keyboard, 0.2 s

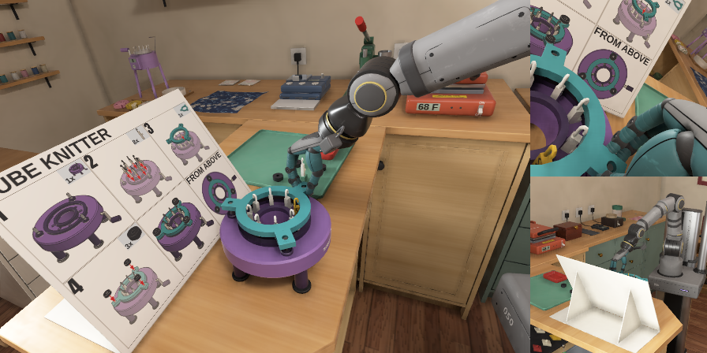R 36 305 456, -10 99 -8, -66 -1 75, 17, tips 13 24 104, 18 53 105, 5 54 105. Base. Camera 425, -6 52 85, 99 11 0

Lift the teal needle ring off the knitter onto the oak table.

> r3 x15 thumb 1 1 -1
